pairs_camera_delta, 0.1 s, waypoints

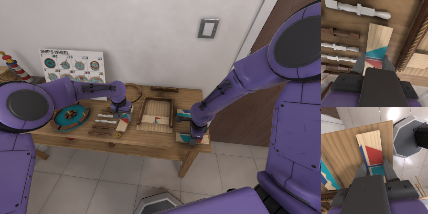R 164 159 632, 0 66 75, -9 75 -66, 49. L -203 61 703, 0 66 75, 99 10 -9, 49. Base. Camera 593, 0 -66 -75

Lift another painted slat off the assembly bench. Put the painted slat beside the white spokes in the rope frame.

R: position x=+0 y=+0 z=+0 grip=-10 | L: position x=+3 y=-8 z=-12 rotation rx=+0.1 ry=+0.2 rz=+0.0 grip=-10 | base forward=+1 left=+0 turn_left=+0.0
